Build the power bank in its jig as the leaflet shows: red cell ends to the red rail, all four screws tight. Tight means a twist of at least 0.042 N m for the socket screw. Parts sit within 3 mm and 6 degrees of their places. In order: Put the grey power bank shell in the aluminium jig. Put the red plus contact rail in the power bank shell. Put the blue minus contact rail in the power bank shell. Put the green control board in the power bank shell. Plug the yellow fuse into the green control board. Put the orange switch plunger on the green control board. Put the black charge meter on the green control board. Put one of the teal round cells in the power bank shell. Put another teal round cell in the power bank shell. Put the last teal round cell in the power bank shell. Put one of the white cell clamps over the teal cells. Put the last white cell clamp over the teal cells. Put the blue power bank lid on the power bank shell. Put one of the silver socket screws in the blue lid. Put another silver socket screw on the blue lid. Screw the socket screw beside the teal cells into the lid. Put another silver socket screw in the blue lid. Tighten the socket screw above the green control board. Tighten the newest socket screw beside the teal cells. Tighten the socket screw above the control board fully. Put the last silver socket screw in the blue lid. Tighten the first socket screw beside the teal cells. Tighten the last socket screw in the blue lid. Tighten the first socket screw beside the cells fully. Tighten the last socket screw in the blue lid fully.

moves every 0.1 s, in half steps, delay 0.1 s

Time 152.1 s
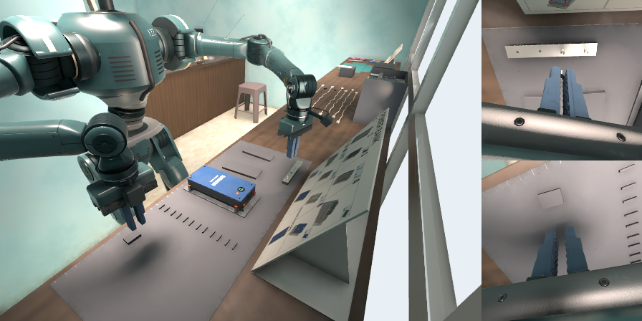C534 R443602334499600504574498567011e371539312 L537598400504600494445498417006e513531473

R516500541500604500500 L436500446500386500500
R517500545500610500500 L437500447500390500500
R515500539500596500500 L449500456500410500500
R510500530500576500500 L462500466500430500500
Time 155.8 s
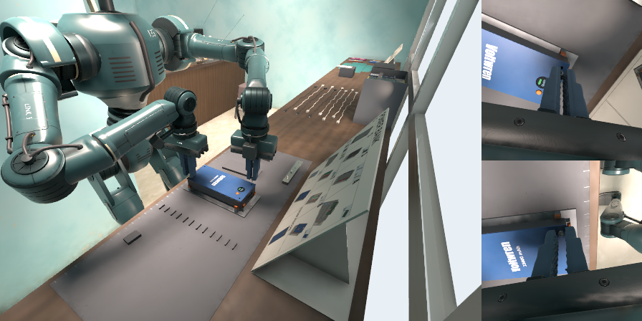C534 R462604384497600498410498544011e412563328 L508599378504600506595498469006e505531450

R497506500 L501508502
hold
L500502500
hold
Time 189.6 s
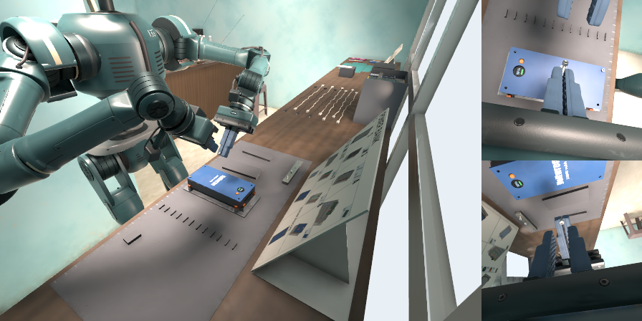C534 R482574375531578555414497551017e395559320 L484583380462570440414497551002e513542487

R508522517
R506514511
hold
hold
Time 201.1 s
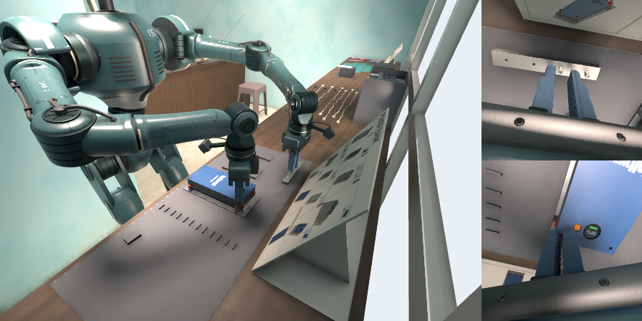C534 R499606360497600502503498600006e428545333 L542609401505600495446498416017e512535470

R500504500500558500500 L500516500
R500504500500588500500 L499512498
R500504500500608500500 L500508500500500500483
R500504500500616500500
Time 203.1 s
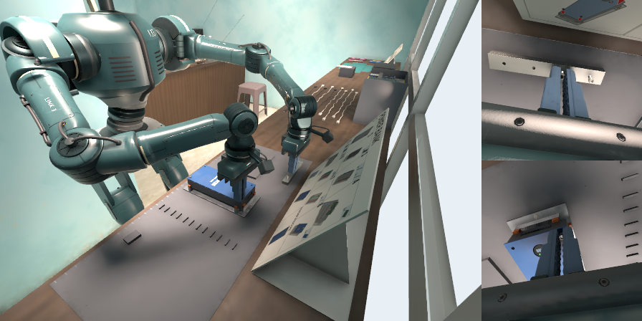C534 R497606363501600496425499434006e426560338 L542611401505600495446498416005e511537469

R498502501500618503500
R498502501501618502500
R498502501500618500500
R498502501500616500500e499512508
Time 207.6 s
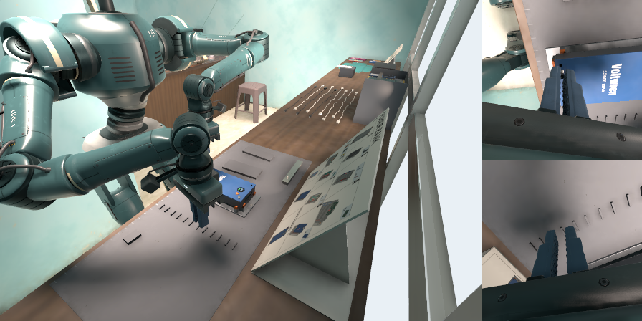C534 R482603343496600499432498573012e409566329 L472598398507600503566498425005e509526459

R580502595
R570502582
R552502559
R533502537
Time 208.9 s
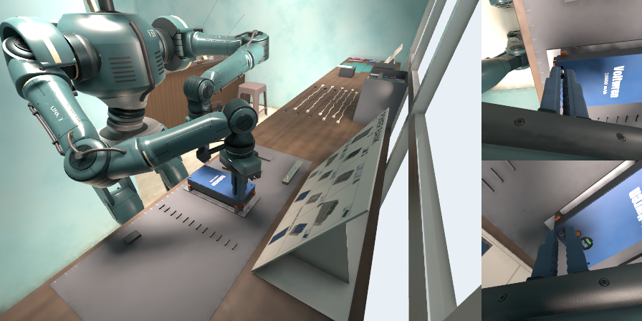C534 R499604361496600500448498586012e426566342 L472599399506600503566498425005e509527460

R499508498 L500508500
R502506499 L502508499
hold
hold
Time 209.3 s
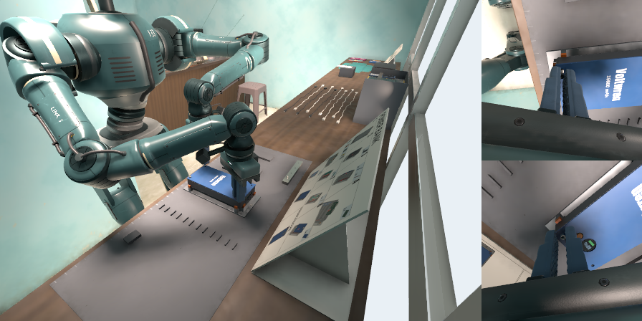C534 R499606361496600500449498586012e426567342 L472601399506600503566498425005e509528459

hold
L498502501
L498504501
L500506500
L500506500
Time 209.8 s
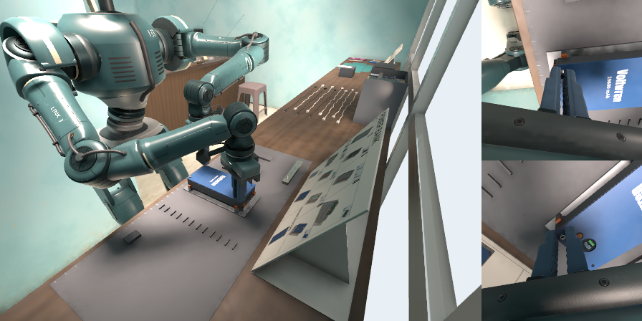C534 R499606361496600500449498586012e426567342 L472601399506600503566498425005e509528459

L500508500
L500508500
L500500500
hold
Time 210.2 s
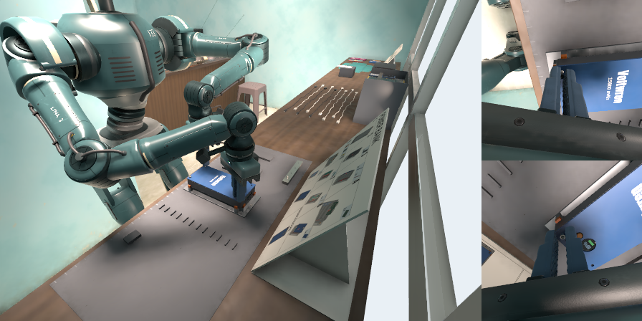C534 R499605361496600500449498586012e426567342 L472602399507600503566498425005e509529459

hold
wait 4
L500502500
L500506500
L500508500
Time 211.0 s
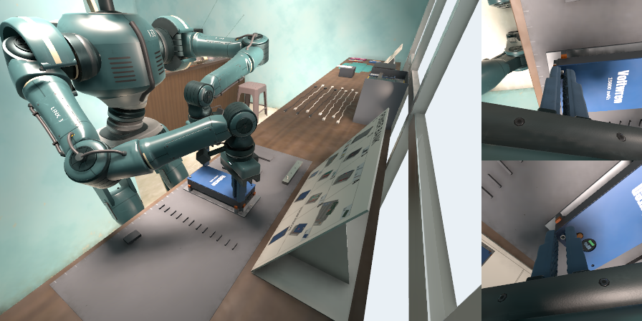C534 R499606361496600500449498586012e426567342 L472602399506600503566498425005e509529459

hold
L500504500
L500504500
L501506502
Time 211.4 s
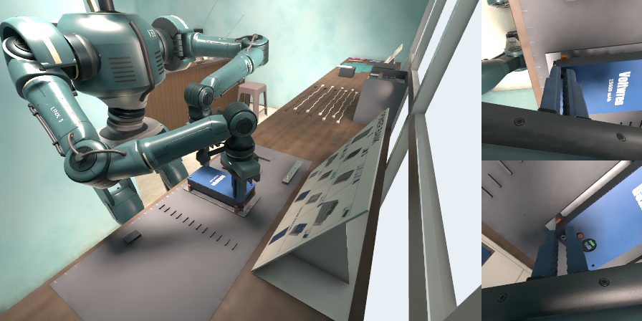C534 R499606361496600500449498586012e426567342 L472604398506600503566498425006e509530459

L501506502
L501508502
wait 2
L501506502
L500506503
hold
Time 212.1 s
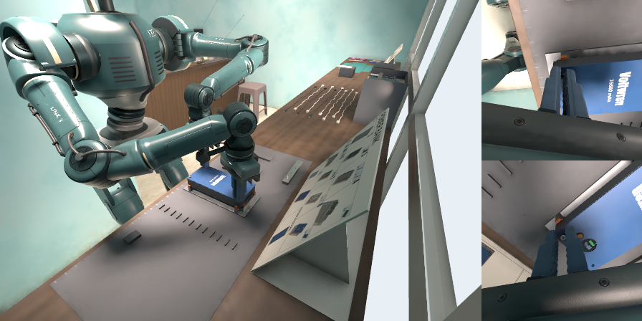C534 R499606361496600500449498586012e426567342 L472604398506600503566498425005e509530459

L502506503
hold
L503506500
hold
L500508500500500500500
hold
L499506498
hold
L498506501
L497506502
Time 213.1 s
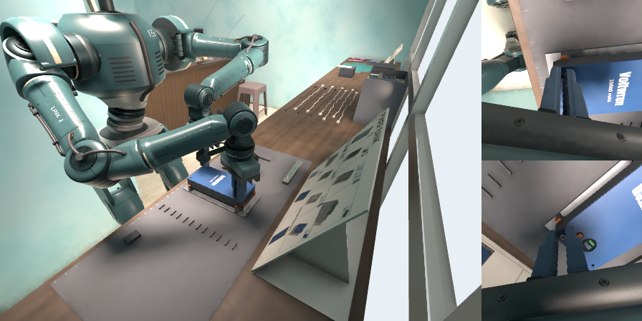C534 R499606361496600500449498586012e426567342 L472604398507600503566498425005e509530459

hold
L498506504
hold
L499506506
L500506507
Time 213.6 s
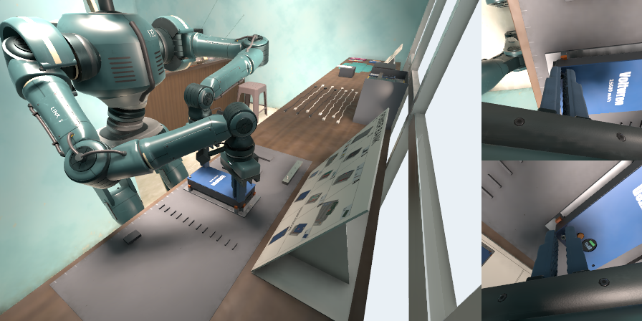C534 R499606361496600500449498586012e426567342 L472604398507600502566497425005e509530459

L502506506
L504508505
hold
L505508504
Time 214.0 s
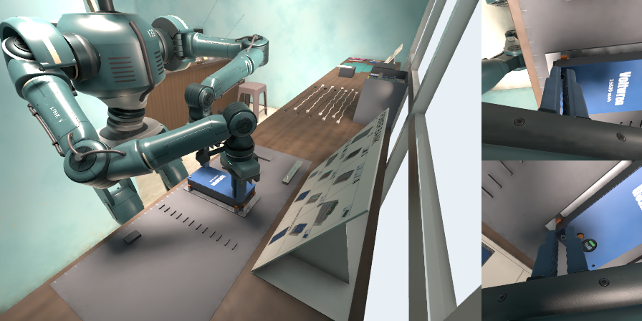C534 R499605361496600500449498586012e426567342 L472604398506600502566497425005e509530460

L507508502
L506508501
L507506500
L506506498
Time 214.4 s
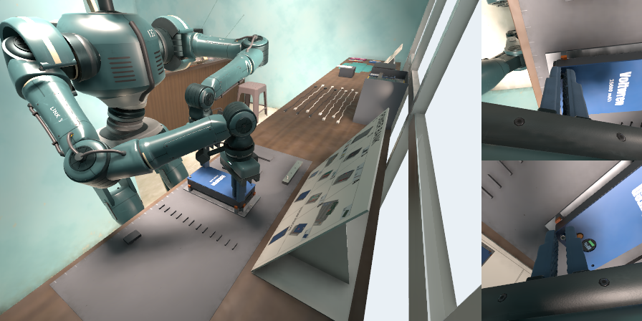C534 R499605361496600500449498586012e426567342 L472604398506600503566498425005e509530460

L505508496
L505506496
L502506496
L499506496
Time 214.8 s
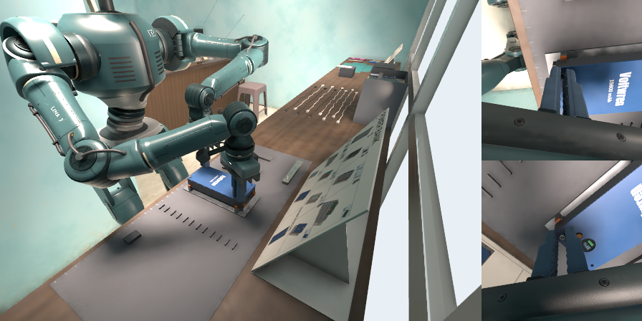C534 R499605361496600500449498586012e426567342 L472604398506600503566498425005e509530459

L498506494
L496506495
L496506498
L494506499
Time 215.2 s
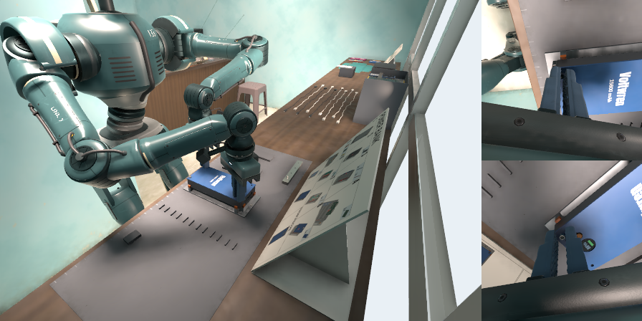C534 R499605361496600500449498586012e426567342 L472604398507600503566498425005e509530459

L493504500
L491506502
L491506504
L492506506
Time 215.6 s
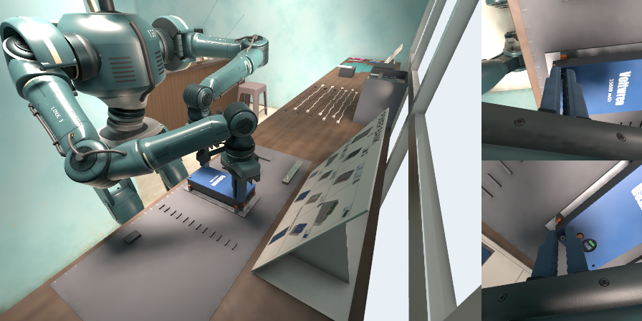C534 R499606361496600500449498586012e426567342 L472604398507600502566497425005e509530459

L493506508
L492506509
L493506510
L497508512
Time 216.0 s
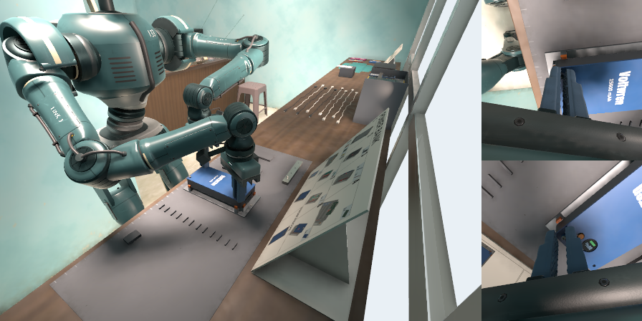C534 R499606361496600500449498586012e426567342 L472604398507600501566496425005e509530459

hold
L499508508
L501508504
L501508502
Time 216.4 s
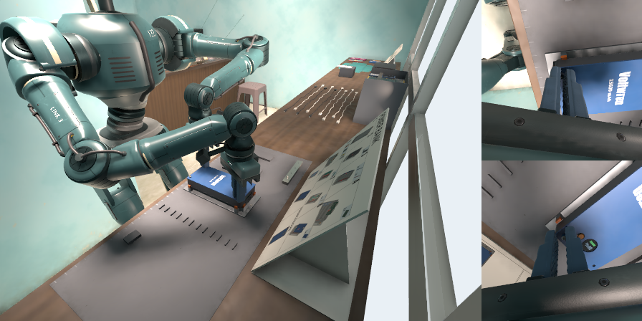C534 R499606361496600500449498586012e426567342 L472604399507600502566497425005e509530460

L502508499
L502508499
hold
L500506497
hold
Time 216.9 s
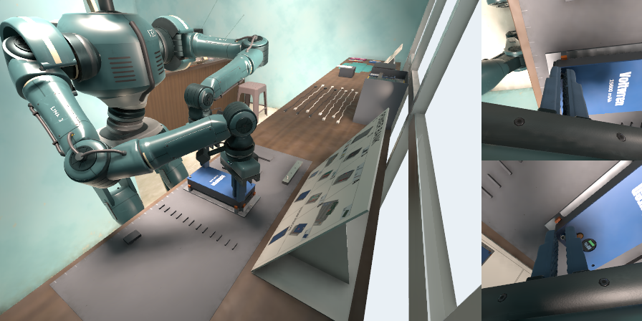C534 R499605361496600500449498586012e426567342 L472604398506600503566498425005e509530459

L502506499
L504506499
L505506496
L506506495
L506506495
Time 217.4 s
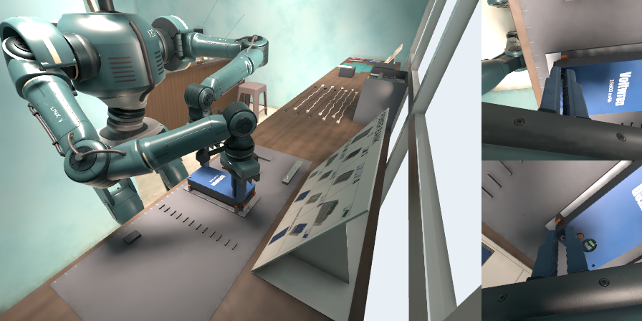C534 R499605361496600500449498586012e426567342 L472604398506600503566498425005e509530459

L506506495
L508506494
L508506491
L507506490
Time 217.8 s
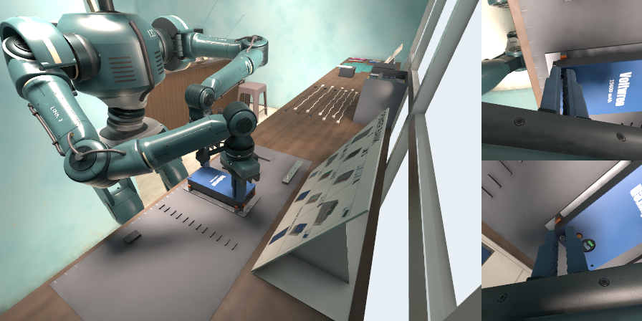C534 R499605361496600500449498586012e426567342 L472604398505600504566499425005e509530459

L502502499500500500500
hold
hold
hold
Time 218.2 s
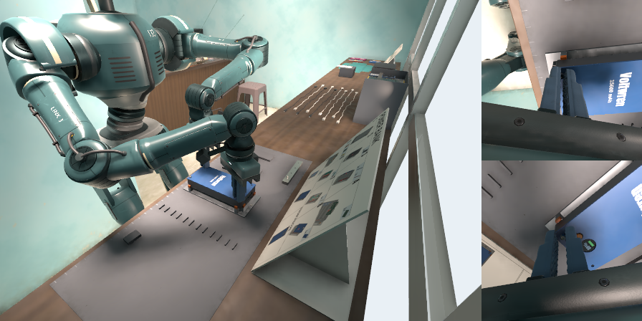C534 R499606361496600500449498586012e426567342 L472604398505600504566500425005e509530459

hold
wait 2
R500500500500496500500 L502502499500504500500
R501500502500470500500 L502502499500530500500
R503500500500438500500 L502502499500562500500
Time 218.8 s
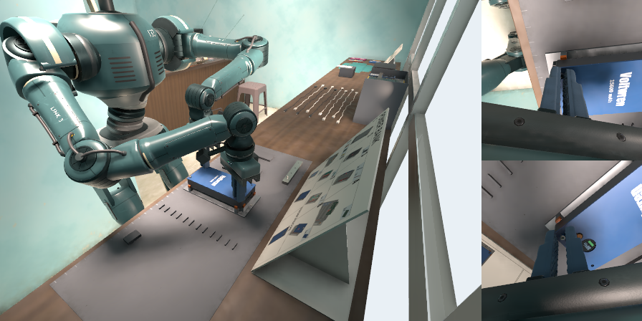C534 R499605361496600500446498584012e426566342 L472604398505600504563500423005e509530459

R502500499500408500500 L500502500500590500500
R502498499500390500500 L500502500500610500500
R500498500500382500500 L500502500500620500500
R500500500500378500500 L500502500500624500500e501486494
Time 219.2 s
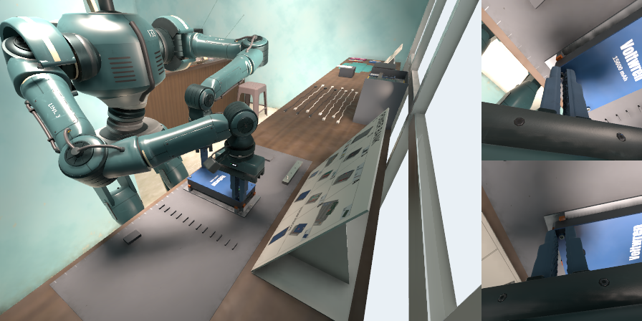C534 R499605362497600497405498532012e427561339 L472604396506600500501500400005e508530458

R498500501500376500500 L501502502500624500500
R500500500500378500500 L501502502500622500500
R500500500500378500500 L501502502500622500500
R501500502500378500500 L501502502500622500500
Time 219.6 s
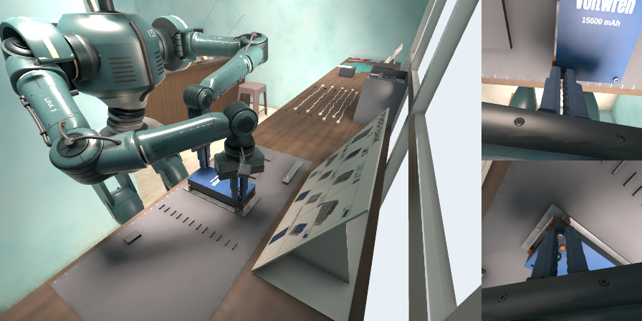C534 R497605363500600496415498447012e427557336 L471604395504600495424500435005e508528457

R501500502500378500500 L501502502500622500500
R502500499500378500500 L503502500500622500500
R502500499500378500500 L503502500500622500500e499490498
R499500498500378500500 L503502500500622500500
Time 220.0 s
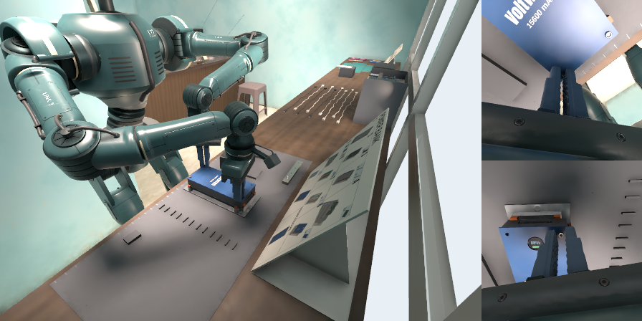C534 R496605362503600497488497401012e427553335 L468604395498600494402499518005e508526458

R499500498501378502500e499490496 L503502500500620500500
R500500500501376502500 L504502499500622500500
R501502502500378500500 L504502499500620500500
R503500500500378500500 L504502499499622498500
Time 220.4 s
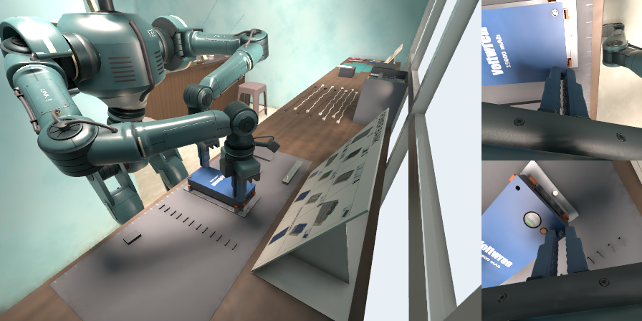C534 R495605360504600501569498427012e427550334 L467604397493600497451499587005e508525458

R502500499500378500500 L503502498499622498500
R500500500500378500500 L505502496499622498500
R500500500500378500500 L505502496500620500500e499492498
R501500502501378502500 L505502496500622500500
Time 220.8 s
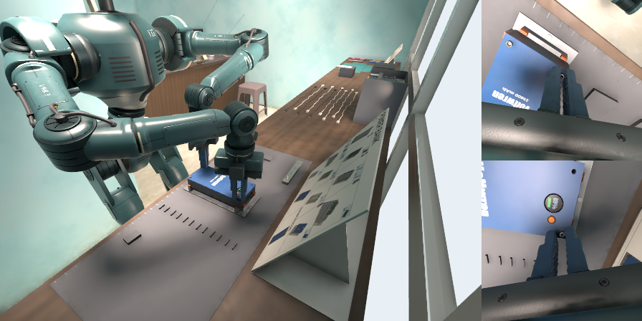C534 R496605359502600503600498507012e428547333 L468604399493600503536500593005e508525458

R502502499501378502500 L505500496499620498500
R503500498500378500500 L503500498499622498500
R502502499500378500500 L502500496499622498500
R500502500500380500500 L502500496499618498500e498494494
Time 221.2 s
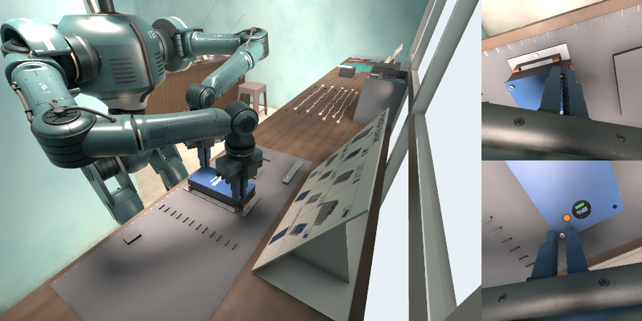C534 R498605359499600503559498581012e428545332 L470604400498600507595500533005e508525458

R500502500500394500500e500494500 L502498496497604500500
R500502500500424500489 L503498498497576500514
R500502500500484500500 L503498498499516498506
R500498500500544500500 L502498499500456497500
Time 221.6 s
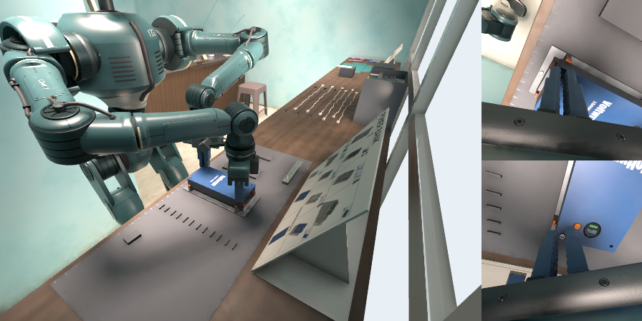C534 R499606360497600502498498600008e428544332 L472604399502600506595500469014e508524458

R500500500500590500500 L500500500500410497500
R502498499500612500500 L500500500500388497500e500492500
R502498499500622500500 L498500501500378500500
R502498499500624500500 L500498500500376500500
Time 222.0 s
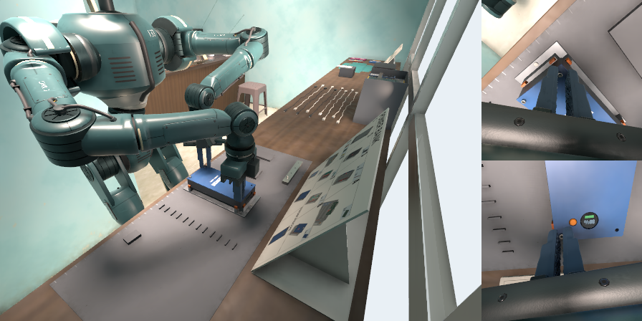C534 R498606360498600504559498581006e428546333 L470604400500600507594498534011e508523457

R500498497500622500500 L500498500500378500500
R499500498499622498500 L500500500500378500500
R499500498499624498500 L500502500500376500500
R499500498500622500500 L500502500500378500500
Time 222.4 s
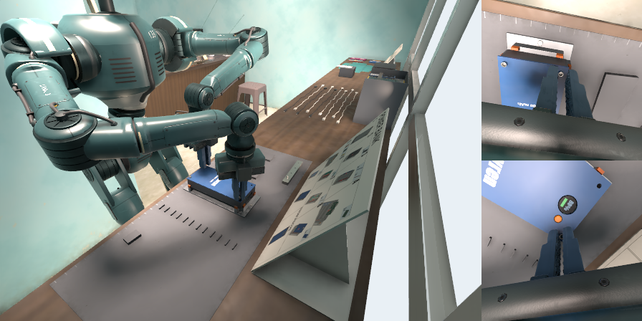C534 R497606359502600503600498505006e427548333 L468603399494600504533498594011e508525457

R499500498501622502500 L500500500500378500500e501498502
R499500498500624500500 L500498500500378500500
R499500498498624501500e498518507 L500500500500376500500
R499500498498622501500 L497502500500376500500
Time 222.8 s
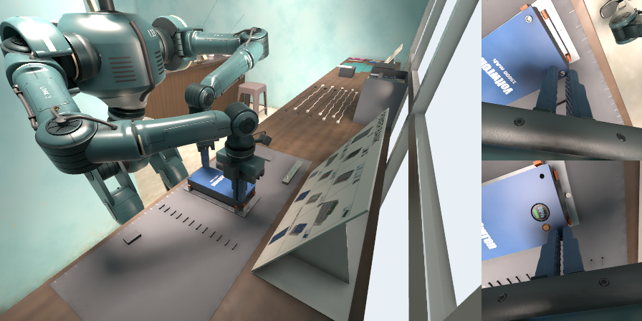C534 R496606360505600501567498426006e427551334 L468603397493600499448498585011e508525458

R499498498500622500500 L500500500500378500500
R499498498500622500500 L500498500500378500500
R499498498500624500500 L500500500500378500500e499496498
R499498498501622502500 L498500501500378500500
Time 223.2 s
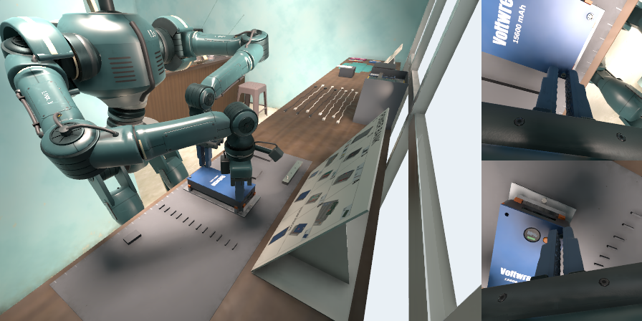C534 R496606362503600498485498401006e427554335 L469603395496600494401497513011e508526458

R500500500500622500500 L500500500502378499500
R500500500498624501500 L500500500500376500500
R500500500498622501500 L499500498500378500500
R500500500500622500500e500524513 L500500500500378500500
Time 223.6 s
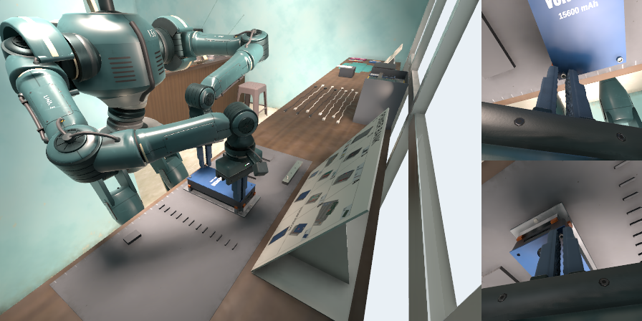C534 R497606363500600496414498449006e427558337 L471603395503600493427497432011e508526458

R500500500500622500500 L500500500502378499500
R497500500500624500500 L500502500500376500500
R497498500500622500500 L499502498500378500500
R497498500500620500500 L500500500500380500500e502502499
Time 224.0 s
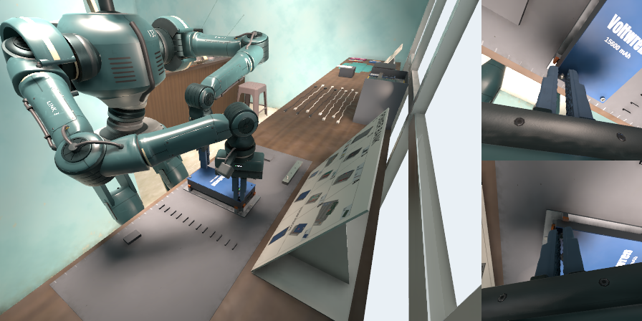C534 R499606363497600498406498534006e426563340 L472604397507600498506498400011e509528459

R499498498500604500500 L500500500500396500500
R500500500500580500500 L498500501500418500500
R500500500500546500500 L498502501500452500500
R500500500500518500500
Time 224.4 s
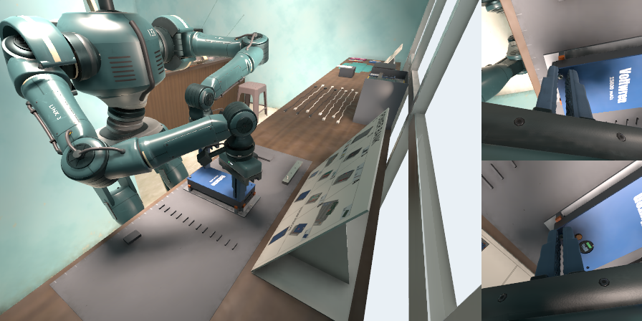C534 R499606361496600500449498586006e426566342 L472604398506600503568498427011e509529459

hold
hold
R500498500500468500514 L500498500500532500489
R500498500500436500506 L500498500500564500500
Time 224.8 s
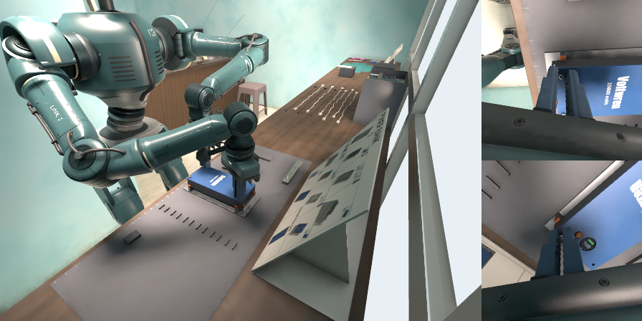C534 R499606361496600500450498587006e426565342 L472604398506600503569498427011e509529459

R500498500500406500500e502486489 L500498500500594500500
R500498500500388500500 L500498500500612500500
R500500500500378500500 L500498500500622500500e497490492
R500498497500378500500 L500500500500624500500
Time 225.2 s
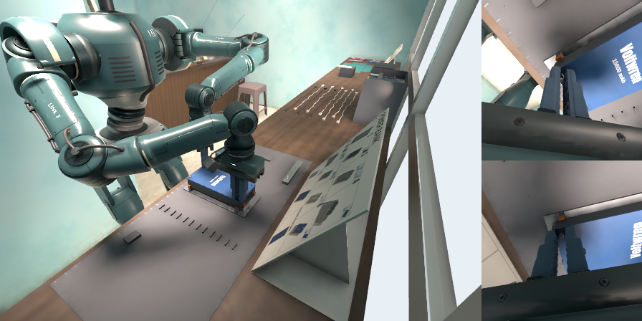C534 R499605363497600498406498534012e426561339 L472604397507600498506498400006e509528459

R499500498500376500500 L500500500500624500500
R500500500500376500500e502486489 L500500500500624500500
R500500500500376500500 L500500500500624500500
R500500500500378500500 L498500501500622500500e499490498
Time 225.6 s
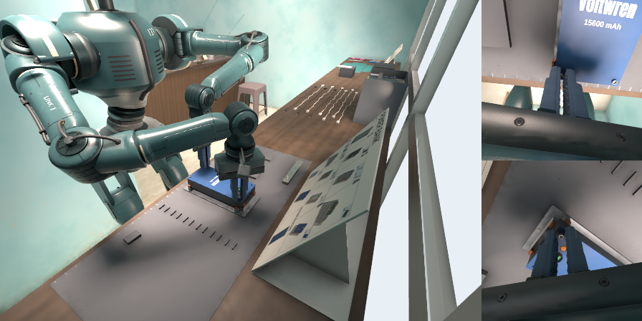C534 R497605363500600496415498448012e427557337 L471604395503600494426498433006e508527458

R500498500500378500500 L500500503500622500500
R498500501500376500500 L501500502500624500500
R500498500500378500500 L501500502500624500500
R498500501500376500500 L501500502500624500500e500492497
